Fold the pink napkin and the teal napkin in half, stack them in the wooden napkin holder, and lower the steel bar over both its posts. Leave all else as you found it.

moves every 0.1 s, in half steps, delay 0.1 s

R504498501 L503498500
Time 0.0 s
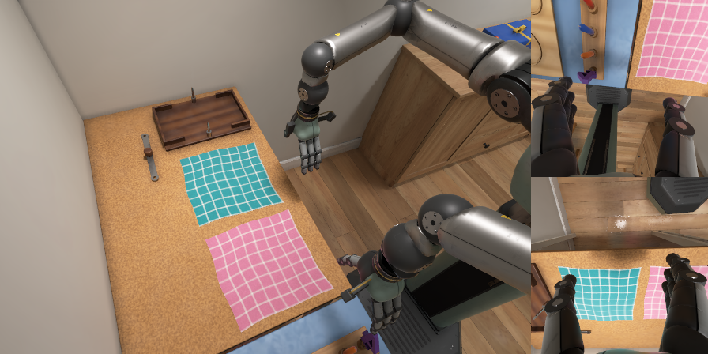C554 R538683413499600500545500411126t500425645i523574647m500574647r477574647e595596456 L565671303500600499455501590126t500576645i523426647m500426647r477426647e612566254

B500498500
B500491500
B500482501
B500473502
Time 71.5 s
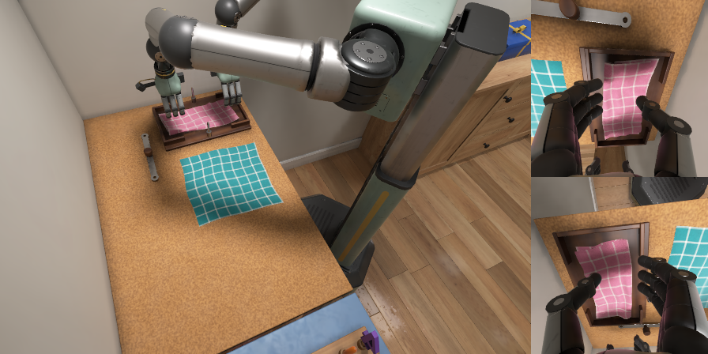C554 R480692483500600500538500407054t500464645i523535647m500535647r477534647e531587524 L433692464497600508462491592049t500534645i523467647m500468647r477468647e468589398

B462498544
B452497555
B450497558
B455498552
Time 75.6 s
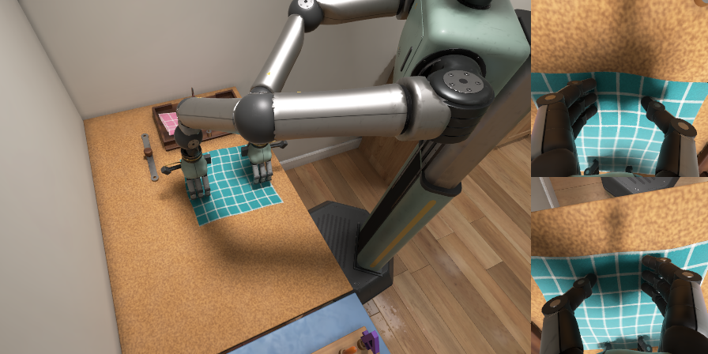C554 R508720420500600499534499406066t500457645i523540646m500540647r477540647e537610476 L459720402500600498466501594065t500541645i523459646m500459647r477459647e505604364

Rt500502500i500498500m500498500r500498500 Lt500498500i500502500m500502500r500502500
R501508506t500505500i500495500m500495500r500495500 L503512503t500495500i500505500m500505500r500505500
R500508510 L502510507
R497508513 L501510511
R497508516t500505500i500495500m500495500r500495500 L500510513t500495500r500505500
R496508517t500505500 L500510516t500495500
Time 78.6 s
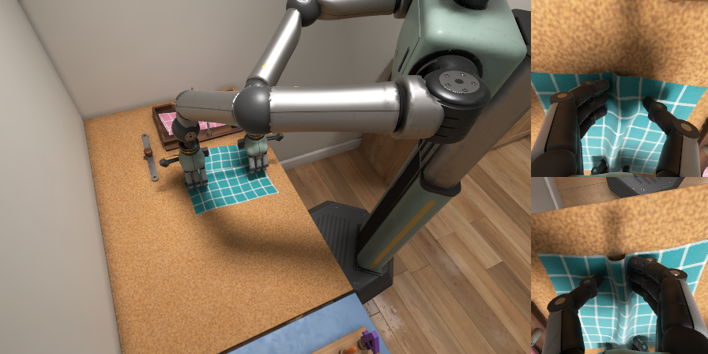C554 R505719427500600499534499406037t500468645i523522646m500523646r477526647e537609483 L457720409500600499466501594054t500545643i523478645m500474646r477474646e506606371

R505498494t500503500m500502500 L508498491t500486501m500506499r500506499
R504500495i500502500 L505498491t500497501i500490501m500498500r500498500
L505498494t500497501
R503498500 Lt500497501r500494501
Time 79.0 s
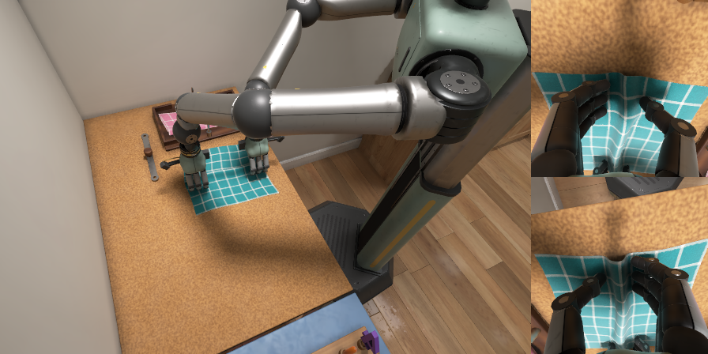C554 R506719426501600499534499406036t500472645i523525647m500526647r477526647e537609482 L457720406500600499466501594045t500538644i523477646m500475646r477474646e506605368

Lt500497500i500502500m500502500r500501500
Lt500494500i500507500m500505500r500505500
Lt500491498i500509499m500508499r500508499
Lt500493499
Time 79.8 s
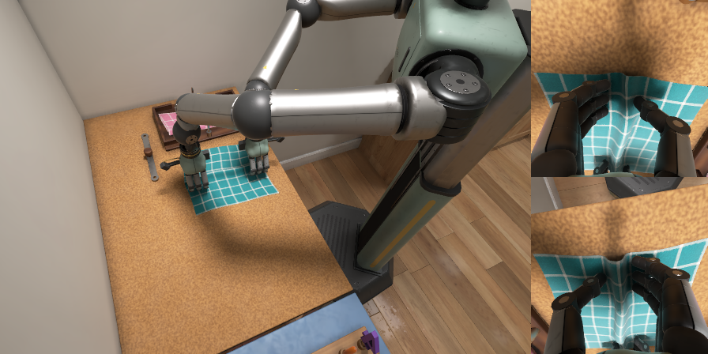C554 R506719426501600499534499406036t500472645i523526647m500526646r477526647e537609481 L458720406500600499466501594036t500530644i523477646m500476646r477476646e506605367

hold
Li500497500
hold
L502498504i500497500
R503500503 L500498510498500499500i500498500
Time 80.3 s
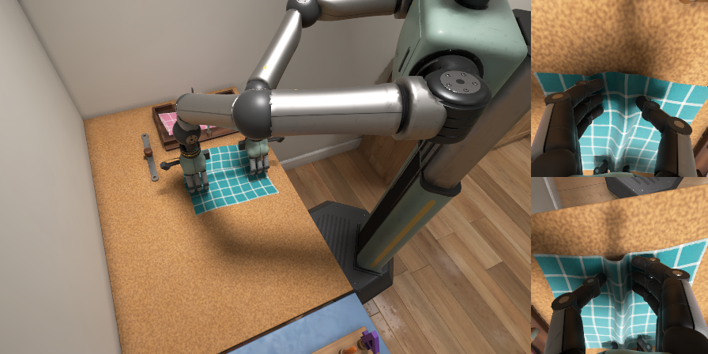C554 R506719426501600499534499406036t500472645i523526647m500526646r477526647e537609481 L458720406500600499466501594047t500533645i523469647m500469647r477468647e506605367

L500498513i500499500
R502502504 L501500511i500501500
R502504501 L502504504
R502506501 L503506500499500502500
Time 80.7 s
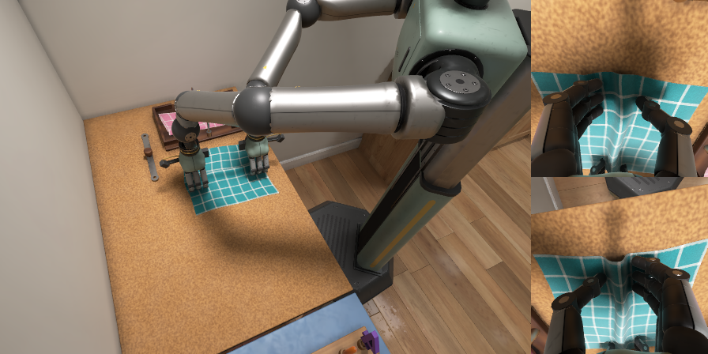C554 R506719426501600499534499406036t500472645i523526647m500526646r477526647e537609482 L457720408501600498466502594047t500533645i523467647m500469647r477468647e506606371

R502506501t500504500i500496500m500497500r500496500 L503508503t500497500i500504500m500504500r500504500
R501506506t500505500i500495500m500495500r500494500 L501508506t500495500i500505500m500505500r500505500
R499508507 L500508510
R500508510t500500499i500494500m500496501r500494500 L500508510t500495500i500505500m500505500r500501500
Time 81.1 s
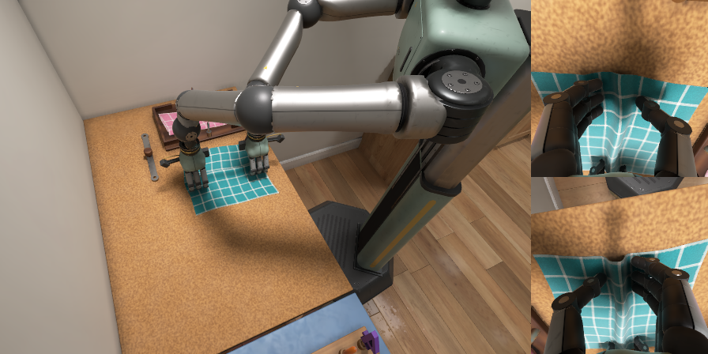C554 R506720426500600499534499406035t500472645i523526647m500525646r477525647e537609481 L457720408500600498466502594046t500533645i523467647m500469647r477468647e506606372

R498508512i500495500m500496500r500498499 L500508510t500496500i500505500m500505500
R497508513t500499500i500495500m500495500 L498508512t500496500i500505500m500505500r500501499
R497508516i500494500m500494500 L500508513t500496501i500501500m500505500r500501500
R497506516i500498500m500495500r500499500 L500508513t500496501i500501500m500506500
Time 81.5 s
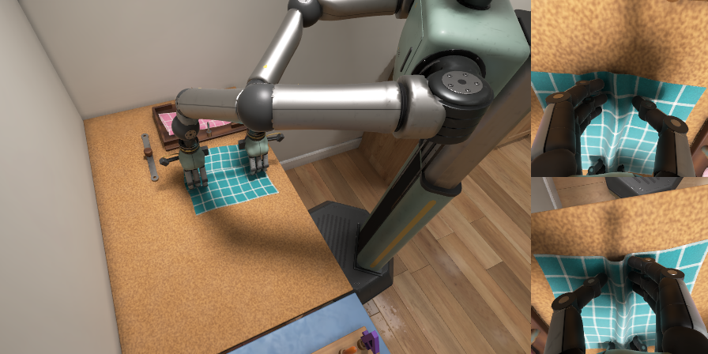C554 R506720427500600498534498406028t500474644i523521647m500519647r477525647e537609483 L456720410501600497466503594035t500527644i523469647m500474647r477467647e507607375

R496508517i500498499m500495500 L498508514t500496500m500502499
R496508517m500494500 L498510514t500496500m500502499
R496508517i500497499m500494500 L497510516t500495500m500503499
R496508517i500498499m500494500 L498508514m500502500
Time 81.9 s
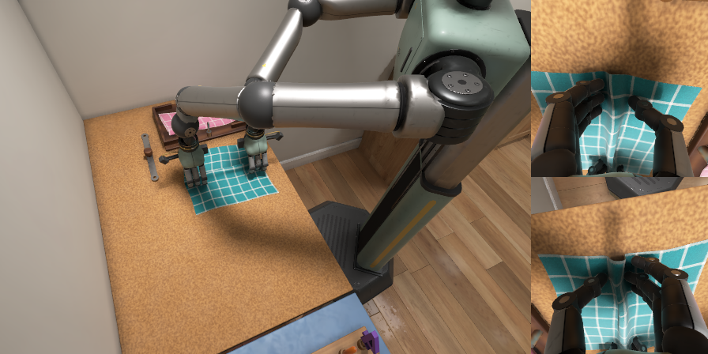C554 R505720428501600498534497406022t500474645i523526647m500513647r477524647e537609483 L456720411501600497466503594034t500521644i523469647m500469647r477466647e507608378

Rt500500501i500498499m500498499r500499500 L498508514t500497501i500501500m500502500
R498508514t500505499i500498499m500495498r500497499 Lt500497501i500501500
R498508512t500509498i500496499m500492497r500495499 Lt500497501m500502500
Rt500511497i500494499m500489497r500494499 Lt500497500i500501499m500502499
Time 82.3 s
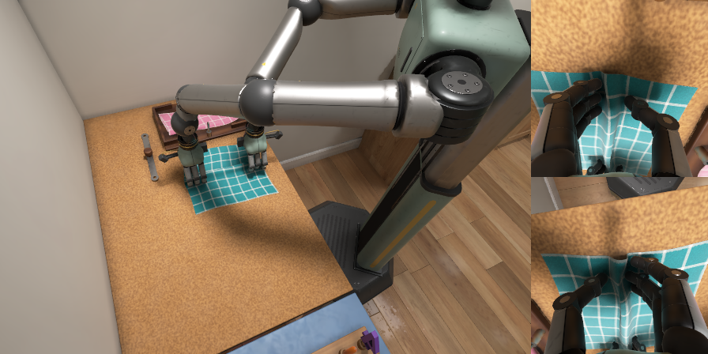C554 R505719429501600497534497406024t500474645i523524646m500516648r477524647e537609484 L455720413501600496466504594033t500515644i523466647m500465647r477466647e508608380

Rt500509497r500495499 Lt500496500m500501499e504516498
Rt500507498i500496499m500489497r500496499 L503506503i500501499
R502498501500500500500t500505498i500496499m500490497r500496499 L503498500500500500500t500497501r500501500
Rt500504499m500491498 Lt500497501
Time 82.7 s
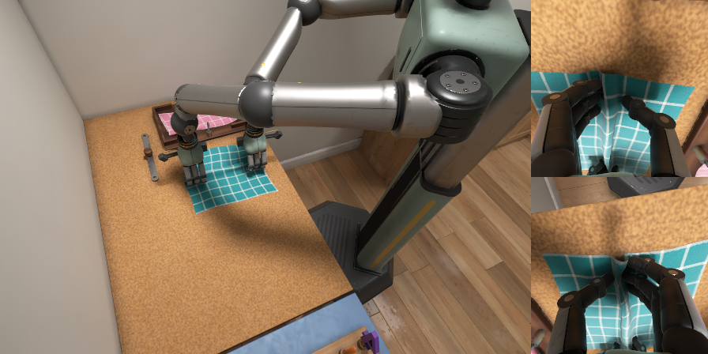C554 R504720430501600498534498406009t500484642i523519645m500511646r477518645e537609485 L455720414501600497466503594029t500512644i523466646m500465647r477464647e508609380

R503498500i500497500m500494499r500497500 Lt500496500
Rt500503500 Lt500496500
Ri500498500m500496499r500498500 Lt500495500
Rt500496503i500502501m500501501r500501501 Lt500495500
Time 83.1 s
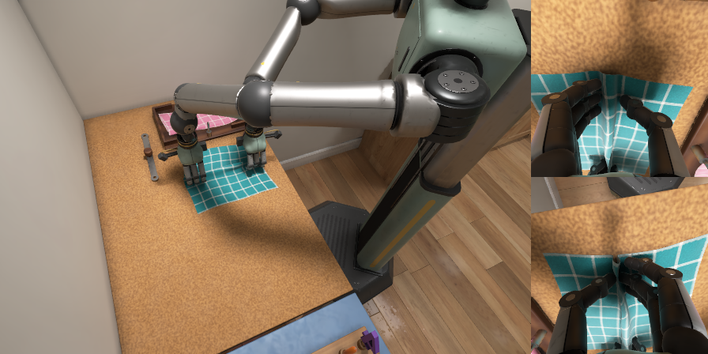C554 R504720430501600498534497406000t500487642i523516645m500504645r477515645e537609485 L454720414501600497466503594026t500509645i523466646m500465646r477465647e507609379

Rt500499503i500499502m500498502r500498502 L504500498t500495500
R503502503t500500502i500498501m500497501r500498501 L505504497t500499499m500501500r500501499
R503504503502500501500t500503501m500496501r500496501 L508508494t500495497i500503500m500504500r500504499
Rt500504500i500495500m500496500r500495500 Lt500491496i500506500m500506500r500506499
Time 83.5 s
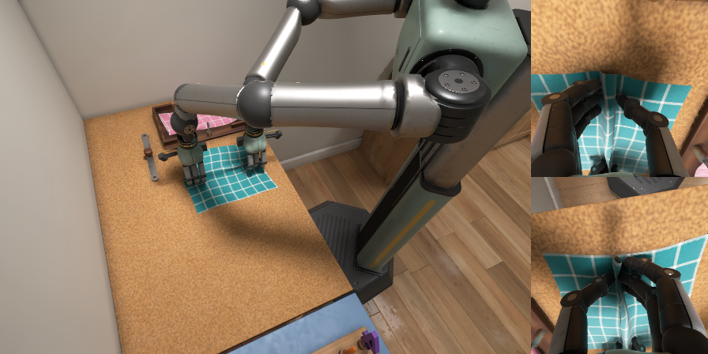C554 R504720430501600498534497406002t500485644i523516646m500504647r477514647e537609485 L454720414500600497466503594023t500506645i523466646m500465646r477465647e507609379

R502504504t500505500m500499499r500495500 Lt500489495m500506499r500506499
Ri500496500r500494499 Li500505500
R502504504t500501499i500495500m500499499r500494500 Lt500494498i500504500m500504500r500504500
Ri500495500r500495500 L504504501t500496499
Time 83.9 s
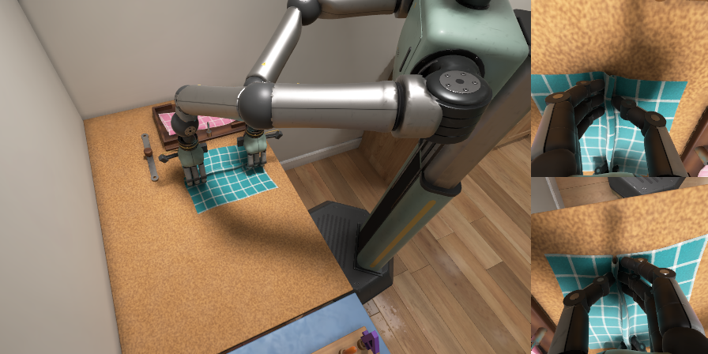C554 R504719430500600498534498406000t500487645i523511647m500504647r477508647e537609484 L455720413500600497466503594009t500497641i523471646m500471646r477471646e507609378

Ri500495500m500498499r500495500 L504502501503500500500m500503500r500503500
R503502503i500495500r500495500 Li500504500m500504500r500503500
Ri500494500 Lt500498500r500503500
Ri500494500 Li500504500r500503500
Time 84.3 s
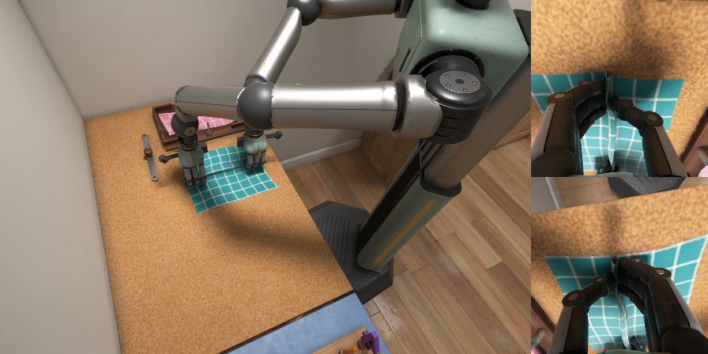C554 R505719429500600498534498406000t500486645i523507647m500504647r477503647e537609484 L455720412500600497466503594004t500494640i523473646m500472646r477474646e507609378

Rt500502499i500498499r500498499 Lm500504500
Rt500506498i500496498m500496499r500497498 Lt500499499i500504499r500502499
Rt500510497i500494497m500494498r500495498 Lm500504499
Rt500511495i500494497m500493497r500495497 Lr500501500
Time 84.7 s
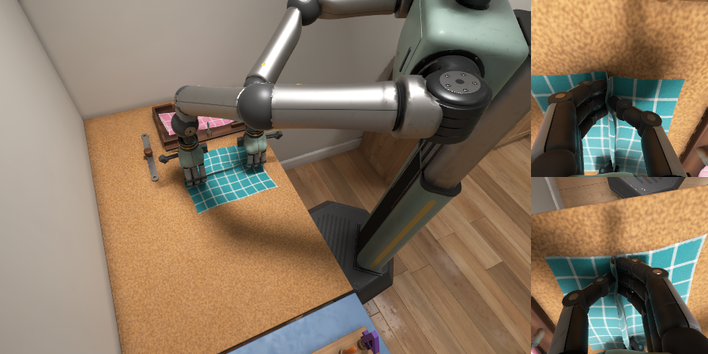C554 R505720430500600498534498406000t500487645i523504647m500504647r477500646e537609484 L455720412501600497465503594002t500492640i523475646m500473646r477477645e507609377

R502500504t500510496r500496498 Li500502500
Rt500510496 L503500505
Lt500501501
R502498504 L503498503m500504500r500501500
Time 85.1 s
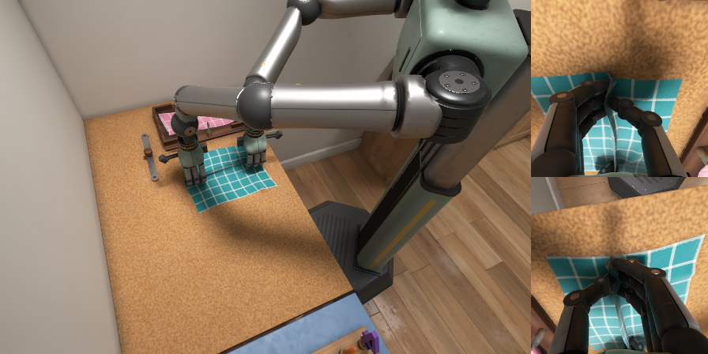C554 R505720430500600498534498406000t500488644i523499644m500505647r477497645e537609485 L455720413501600497466503594000t500492639i523476645m500474645r477477646e507609378

Li500502500
hold
R503498500
L503498503t500499500i500502500
Lr500501500
hold
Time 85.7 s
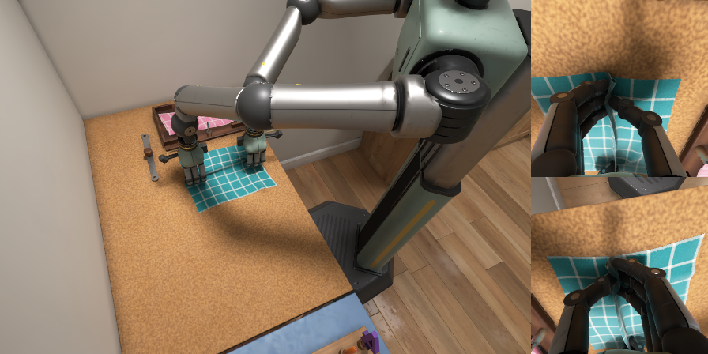C554 R505719430500600498534498406000t500488645i523499644m500505647r477497645e537609485 L455720413501600498466503594000t500493641i523477646m500476646r477478646e507609377

hold
Rt500507497i500502501m500495498r500501500 Lt500503501
R502496501t500498499i500512502m500505499r500512502 L503496500t500516503m500502500r500499500
R503496500t500490500i500517502m500515500r500519502 L504494498502500501500t500526505i500500501r500499501e497494500
Rt500487501i500521502m500516500r500523502 L507496495t500529504m500501501
R505498497t500488501m500514500 L508498491t500522502
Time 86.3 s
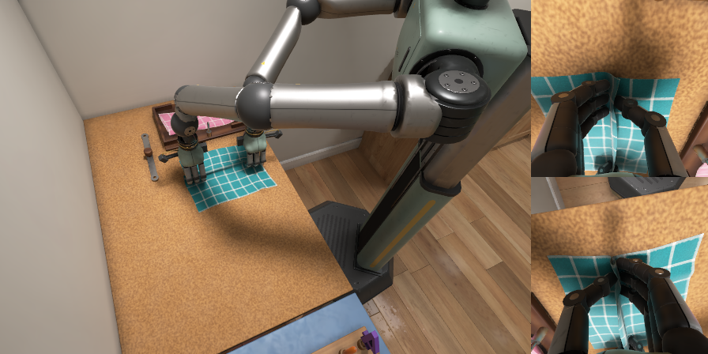C554 R504719430500600498534498406001t500488644i523504645m500507646r477502646e537608485 L455720413501600498466502594004t500499642i523478646m500477646r477478646e507608376

R505498494r500511500 L507498488
R505500494i500504500r500505500 L507498485t500508500
R504500495 L510498485t500503500
R504498495 L510498485
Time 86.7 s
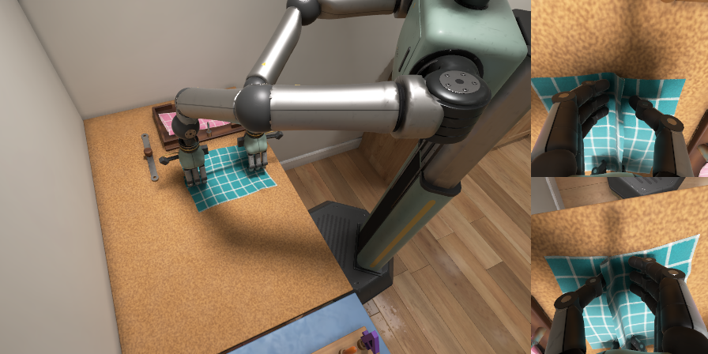C554 R505719429500600498534498406029t500476645i523522647m500523646r477522647e537609484 L456720410500600498466502594029t500524645i523477647m500477647r477477647e506606373

R504498495 L508496484
R504498495 L507496485
R505498497 L507498488
R505498497 L506498492
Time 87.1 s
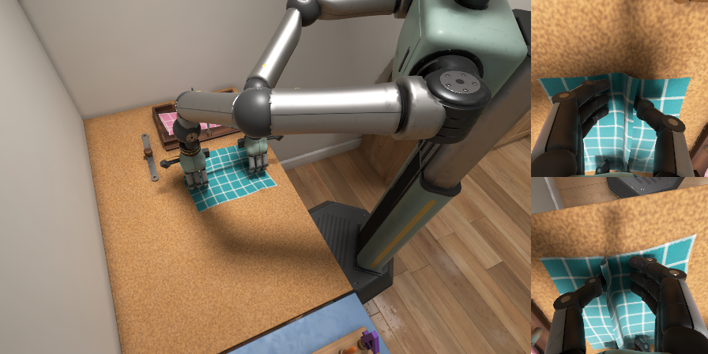C554 R505719428500600498534498406030t500475645i523523647m500523646r477523647e537609483 L457720407500600498466502594030t500525645i523477647m500477647r477477647e506605368

L505498494
hold
hold
hold
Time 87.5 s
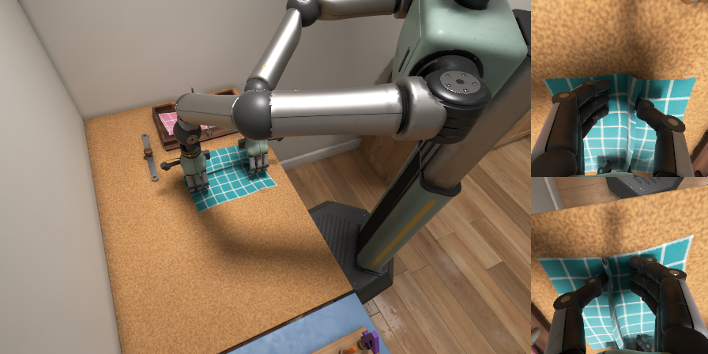C554 R506719427500600498534498406030t500475645i523523647m500523646r477523647e537609483 L458720406500600498466502594030t500525645i523477647m500477647r477477647e506605367

hold
R502498501494500498500 L502498501494500498500
R502498504488500495500 L503498503488500495500
R501500508485500496500 L503502505484500494500
R501502506485500496500 L503504505485500496500
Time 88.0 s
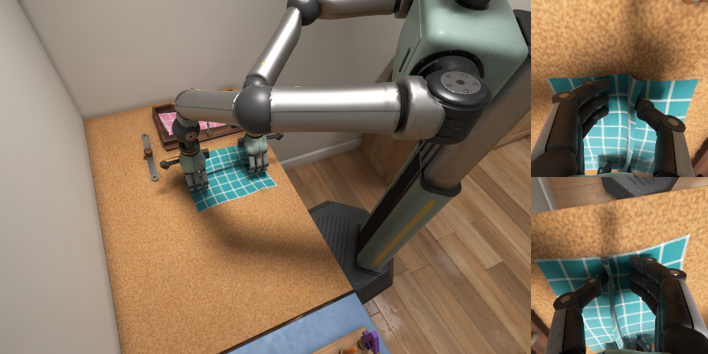C554 R506719427502600493534493406030t500475645i523523647m500523646r477523647e537609485 L458719406502600493466507594030t500525645i523477647m500477647r477477647e506606371

R501502506 L503504505491500498500
R499502507 L502506507e510528535
R498502512 L501506511498500499500
R495502519 L499504517t500504502
